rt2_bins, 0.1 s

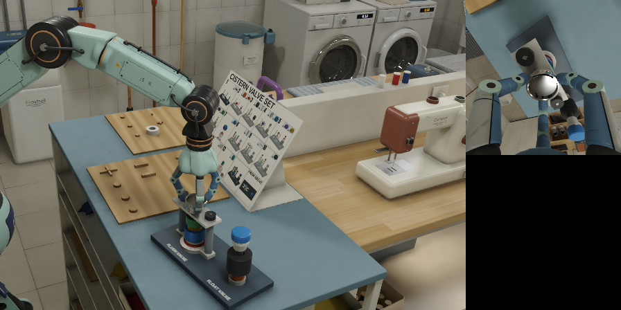R 505 -335 156, 0 0 -100, 73 -68 0, 49, tips 0 -34 146, 28 16 146, -27 15 147. Base. Camera 102 -1386 902, 37 79 -48, 92 -39 6

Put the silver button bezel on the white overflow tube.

0 128 128 128 128 128 128 192 128 124 129 133 131 130 123 132 130 128 128 128
